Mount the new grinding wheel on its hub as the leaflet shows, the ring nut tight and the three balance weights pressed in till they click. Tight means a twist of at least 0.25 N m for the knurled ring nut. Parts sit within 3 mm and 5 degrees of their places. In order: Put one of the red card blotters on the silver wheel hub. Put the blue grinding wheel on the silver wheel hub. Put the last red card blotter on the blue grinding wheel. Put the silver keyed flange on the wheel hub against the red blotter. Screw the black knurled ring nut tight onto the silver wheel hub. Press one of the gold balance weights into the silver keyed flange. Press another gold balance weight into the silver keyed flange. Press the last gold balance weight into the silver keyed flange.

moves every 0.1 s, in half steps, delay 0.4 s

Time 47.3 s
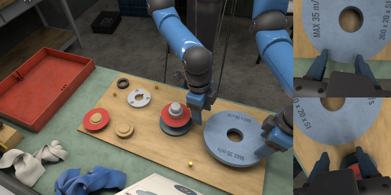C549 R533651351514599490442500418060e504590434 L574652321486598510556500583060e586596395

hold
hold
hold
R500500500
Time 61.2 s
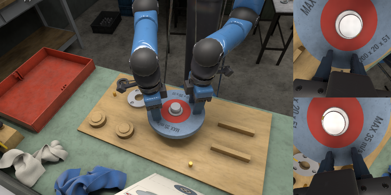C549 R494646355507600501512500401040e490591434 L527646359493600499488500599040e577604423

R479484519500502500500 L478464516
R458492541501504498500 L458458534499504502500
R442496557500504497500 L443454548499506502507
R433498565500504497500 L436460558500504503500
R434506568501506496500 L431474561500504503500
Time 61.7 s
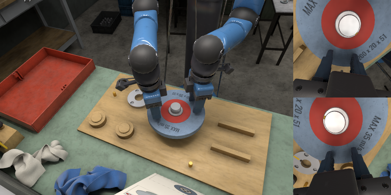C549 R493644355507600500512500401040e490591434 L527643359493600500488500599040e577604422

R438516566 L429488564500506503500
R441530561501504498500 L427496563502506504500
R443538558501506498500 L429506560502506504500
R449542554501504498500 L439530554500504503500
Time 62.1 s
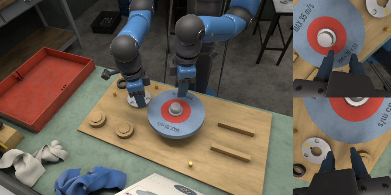C549 R480643368509600500508499400036e486597444 L513634370491600499492501600036e573604423

R453540548501504498500 L449556547500504503500
R465530534 L469576529
R479520522 L490584510500500503500
R490510510 L500570500
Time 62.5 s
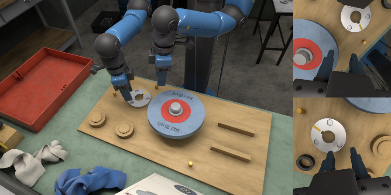C549 R466650381511599500505500400036e482602456 L497635384490599499496500600036e568603424

L502548497
L501524498
hold
hold
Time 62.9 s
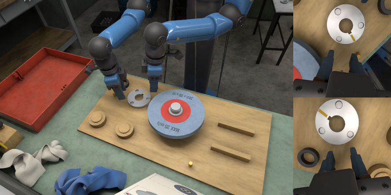C549 R459656388512599500503500400036e482603462 L491651389489599500497500600036e568603427

hold
R502518501 L502518501
R502536501 L502538501
R502540501 L501542498
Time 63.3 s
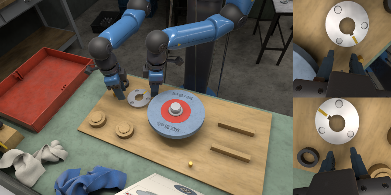C549 R459656388512599500503500400036e482603462 L491656389488599500497500600036e568604427

R502534501 L498536499
R512520501 L488522499
R522508501 L480510500
R516502502 L484502501
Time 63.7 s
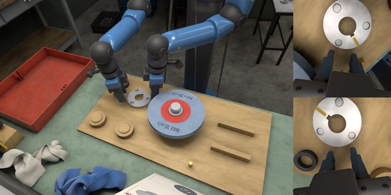C549 R460661388512599501503500400036e482603462 L492661389488599500497500600036e569604427

hold
hold
R515484503 L486480499
R515466503 L484460501
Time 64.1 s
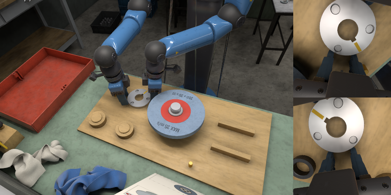C549 R461665388510599500503500400037e482603463 L490666389490599500497500600036e567603427

R513446499499496494500 L483440500498498506500
R513436499500494493500 L487430501498496506500
R514430498502492494500 L490424500500494507500
R519432494501492496500 L494426498500494507500
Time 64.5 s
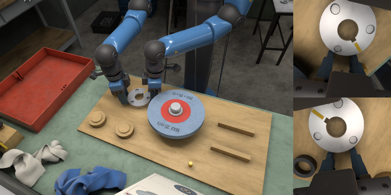C549 R461663388509600500502500400037e483604463 L490664389491600500497500600036e567603427

R532436479501490496500 L506430485499492504500
R544442463500488493500 L521438471499490504500
R559452449500484493500 L535448459498486506500
R572462438501482496500 L546458450498484506500
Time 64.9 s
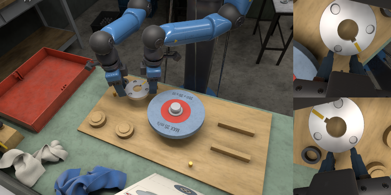C549 R461649387509600500506500400037e482603462 L491650389490600500493500600037e566603427

R580472434501482496500 L554468445499484504500
R582482434501482496500 L557478445499484504500
R584490432501482496500 L555486444498484506500
R584494432499482494500 L554490443498484506500
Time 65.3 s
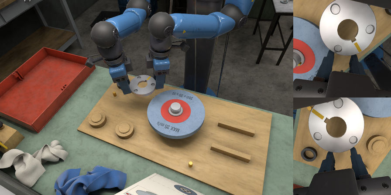C549 R470638378510599501515500401037e482601454 L499639383491600498484500599037e568603426

R581494435500484493500 L551494446498484503500
R575496443500484493500 L545496451498486503500
R555502461499488494500 L529502464496492505500
R536508481 L510506480496496505500
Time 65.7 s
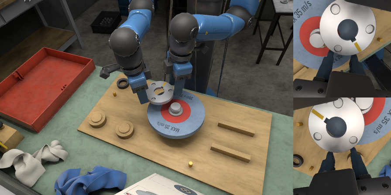C549 R485636363509600503527501404037e486595441 L513636371490600498472500596036e573604425

R522504496 L497504490
R515498503
hold
hold
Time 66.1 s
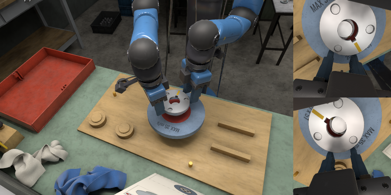C549 R496637352509600504536500407037e490588430 L524637363491600497463500593036e576605424

hold
R513500502
R513502502 L489496495
R513500502501496496500 L488496496498500506500
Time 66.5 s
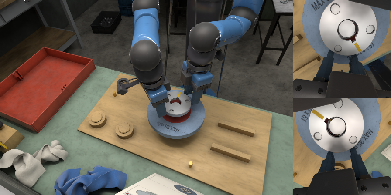C549 R497637351509600503536500407037e491588429 L524638362492600497463500593036e577605424

R513500502 L488496496
R512504504 L488500496
R514508505 L488504496
R514510505 L489508495
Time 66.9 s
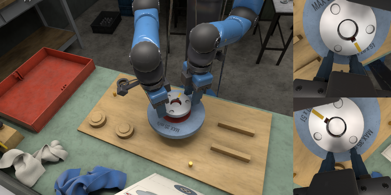C549 R497638351509600503536500407037e491588429 L524639362492600497463500593037e577605424

R514512505 L489510495
R513516507 L489510495
R513520507 L489516495
R512516504 L487512493
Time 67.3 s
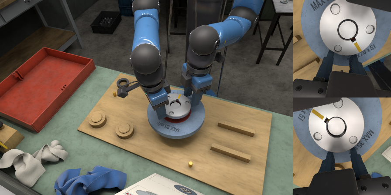C549 R497640351509600503537500407037e491588429 L524641362491600497462500593037e577605424

R512514504 L487510493
R514506505 L489502495
hold
R513502502504498495500
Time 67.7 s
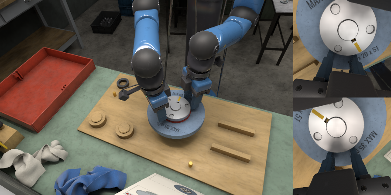C549 R497644351509600503537500407037e491588429 L524645362491600497463499593037e577605425

hold
hold
R500500500 L501498498
R491498496 L510496503
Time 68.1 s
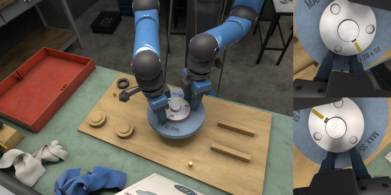C549 R497645351509600503537499407037e491588429 L524646362491600497463500593036e578605425

R489486495 L512484504
R490474503501504498540 L511476505
R479482532500530500500 L531482505
R463496562498560503500 L557492507
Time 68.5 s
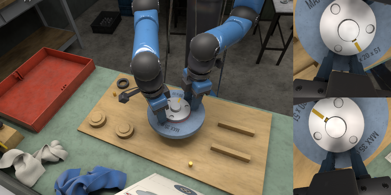C549 R496646351510599504537500407036e490588429 L525646362490599496463500593036e578605426

R450500583499580504500 L576498508
R443500592501590506500 L586498508
R440504593502592504500 L585500505
R439510592504592505500 L576502503
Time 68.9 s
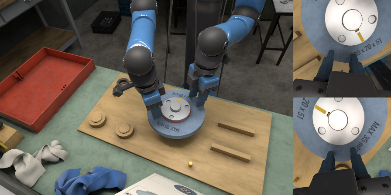C549 R492642355511599502522500402036e489589431 L530642363489599496463500593036e580605428

R441518588505592504500 L556502501
R444524588505590504500 L537502500
R446532589505588504500 L517500500
R446536589506586502500
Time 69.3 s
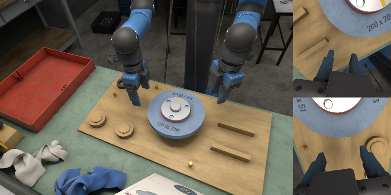C549 R479643374507600496456499410076e486600452 L549642365488599496463500593036e587606436

R447538587506584502500
R453538582506580502500 L500500500
R463530565504562501500
R476520544503542500500
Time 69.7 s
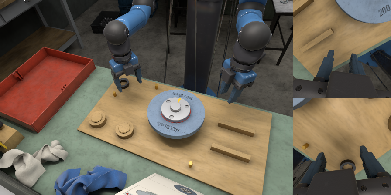C549 R467649394502600496409500459076e487605470 L555642365489599496463500593036e588606440

R489510522502522501500
hold
R500498500
hold
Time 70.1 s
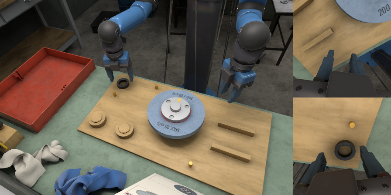C549 R457656410501600499401501512076e489606482 L555642365489599496463500593036e588606439

hold
hold
R502514501
R502528501
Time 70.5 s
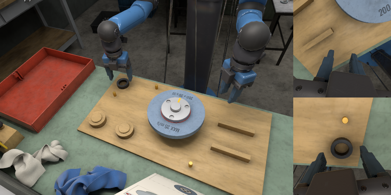C549 R456657412500600500402500518076e490606484 L555643365489599496463500593036e588606439

R502530501
R502526501
R500522500
R500518500
hold
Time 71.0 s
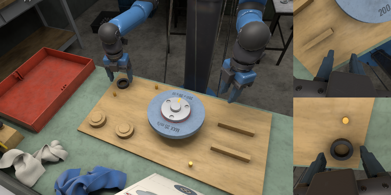C549 R456660412500600500402500518076e490606484 L555643365489599496463500593036e588606439

hold
R500500500500500500471
hold
hold
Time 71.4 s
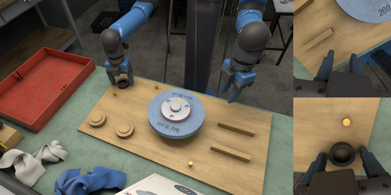C549 R456665412500600500402500518076e490606484 L555643365489599496463500593036e588606439

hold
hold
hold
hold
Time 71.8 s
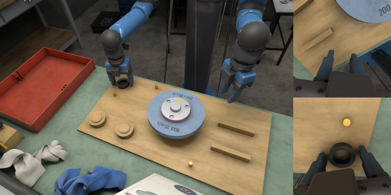C549 R456665412500600500402500518066e490606484 L555643365489599496463500593036e588606439

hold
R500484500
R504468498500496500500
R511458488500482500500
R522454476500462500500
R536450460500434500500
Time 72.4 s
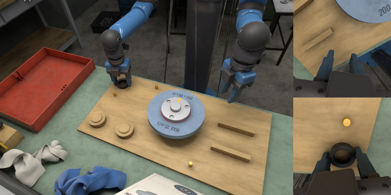C549 R456665412500600500402500518055e490606484 L555643365489599496463500593036e588606439

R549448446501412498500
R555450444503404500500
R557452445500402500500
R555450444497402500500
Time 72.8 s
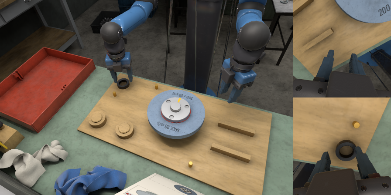C549 R460655408500600500400500496052e490606483 L555642365489599496463500593036e588606439

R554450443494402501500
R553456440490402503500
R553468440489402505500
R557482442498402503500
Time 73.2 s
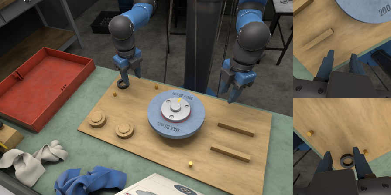C549 R472644395499600500430499429047e488606473 L555643365489599496463500593036e588606439

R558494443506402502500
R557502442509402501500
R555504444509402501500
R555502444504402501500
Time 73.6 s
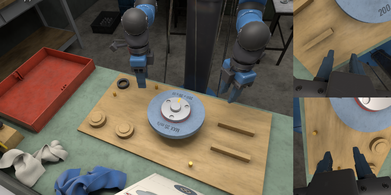C549 R485636382499600494498493400047e489604463 L555642365489599496463500593036e588606439

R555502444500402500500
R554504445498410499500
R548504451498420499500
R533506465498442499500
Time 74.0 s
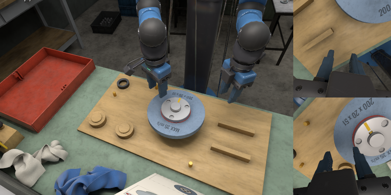C549 R498636370500600500568500427047e492599448 L555643365489599496463500593036e588606439

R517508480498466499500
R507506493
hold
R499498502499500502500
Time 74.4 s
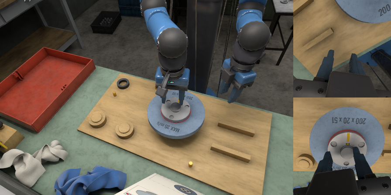C549 R509637358500600500599500483047e497593437 L555643365489599496463500593036e588606439

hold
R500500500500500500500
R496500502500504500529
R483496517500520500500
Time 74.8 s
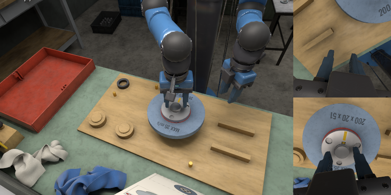C549 R511638357500600500600500493047e498591435 L555643365489599496463500593036e588606439

R465492539500540500500
R445488559498562499500
R431484571498580499500
R429486574494586498500
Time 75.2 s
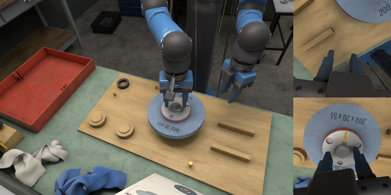C549 R510638357500600500600500490047e498592435 L555643365489599496463500593036e588606439

R430492573488588496500
R427504573490588497500
R426516575497586498500
R429534574505584496500
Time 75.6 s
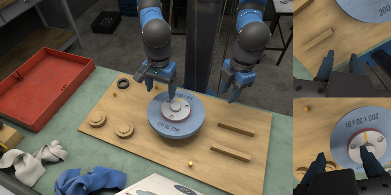C549 R497635370500600498582499442076e493598446 L555643365489599496463500593036e588606439

R433548575514580495500
R436554572512578497500
R436556568508576499500
R439556564503574500500
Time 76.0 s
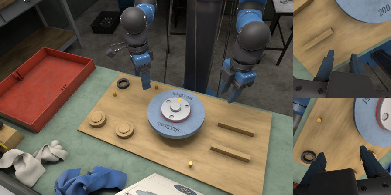C549 R481637387499600492528493404076e489604465 L555642365489599496463500593036e588606439

R446552562502568501500
R456540550502554501500
R468526534500536500500
R484512515499518502500
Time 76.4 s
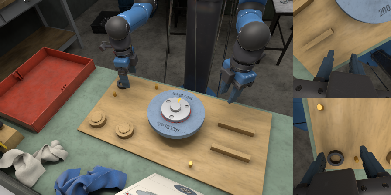C549 R466649402500600500468500405076e488606476 L555643365489599496463500593036e588606439

R495504504500506503500
hold
hold
R500510500
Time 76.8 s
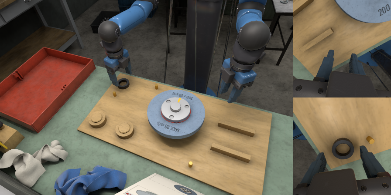C549 R457657412501600500436500423076e490606484 L555642365489599496463500593036e588606439

R498522499
R500526500
R501524498
R501524498
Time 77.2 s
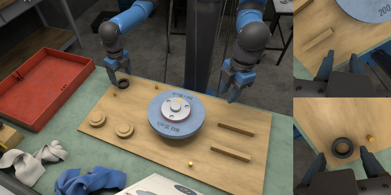C549 R457658412500600500436500424076e490606484 L555643365489599496463500593036e588606439

R500520500
hold
hold
R500500500500500500471
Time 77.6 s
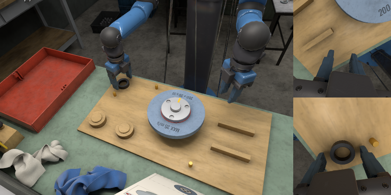C549 R457663411500600500436500423076e490606484 L555643365489599496463500593036e588606439

hold
hold
hold
hold
hold
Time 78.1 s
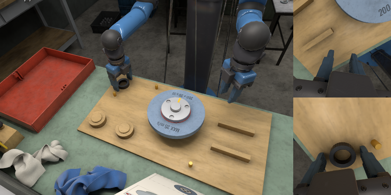C549 R457665412500600500436500423076e490606484 L555643365489599496463500593036e588606439

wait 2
R500484500
R502468497500496500500
R516454482500482500500
R533444465500464500500
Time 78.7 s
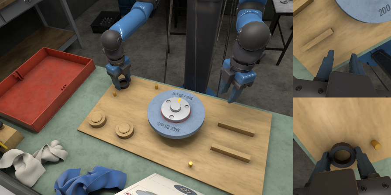C549 R457665411500600500436500423055e490606484 L555643365489599496463500593036e588606439

R549440449500444500500
R558440441501430498500
R563442437501426498500
R561444436498424499500
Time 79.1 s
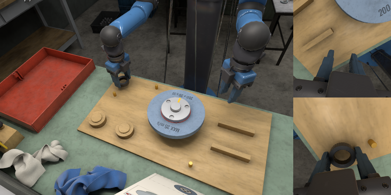C549 R458659410500600500441500420055e490606483 L555643365489599496463500593036e588606439

R564448432494422501500
R567454428489420502500
R568464426494418501500
R570478427502414501500
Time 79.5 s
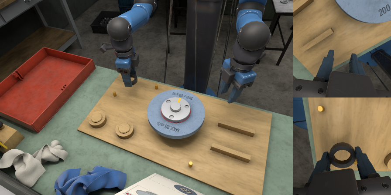C549 R471646398499600500486500401055e488606473 L555643365489599496463500593036e588606439

R571492426506412502500
R572500424507412500500
R574504425503414500500
R569506432498420499500
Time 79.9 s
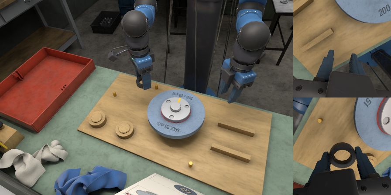C549 R486637382499600496547496412055e489603460 L555642365489599496463500593036e588606439

R552506449498438499500
R532506466498460499500
R513504485498482499500
hold
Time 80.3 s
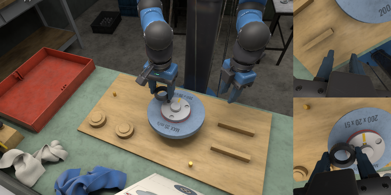C549 R502636365500600500592500461055e494596442 L555643365489599496463500593036e588606439

R499500502
hold
R500500500
R501504498
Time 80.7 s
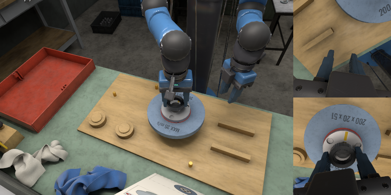C549 R510638357500600500600500494055e498592435 L556643365489599496463500593036e588606439

R502510497
R502514497
R501512498500508500500
R500508500500550500500
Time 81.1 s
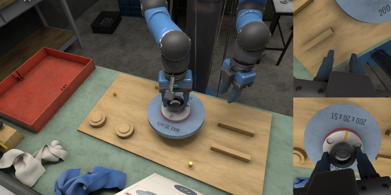C549 R510638357500600500600500493055e498592435 L555643365489599496463500593036e588606439

R501504498500594500500
R501502498500612500500
R501502498500616500500 L501500498
R501502498500618500500
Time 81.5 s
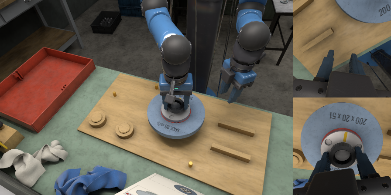C549 R511641357500600500600500491055e498592435 L555642365489599496463500593036e588606439

R501504498500618500500
R501502498500618500500
R502502497500618500500
R502502497500618500500
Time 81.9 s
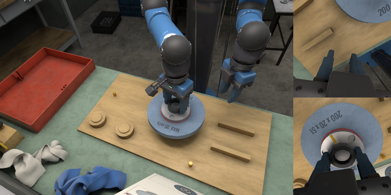C549 R511641357500600500564500423055e498592435 L555642365489599496463500593036e588606439

R502502497500618500500
R502502497500618500500
R502502497500618500500
R502502497500616500500
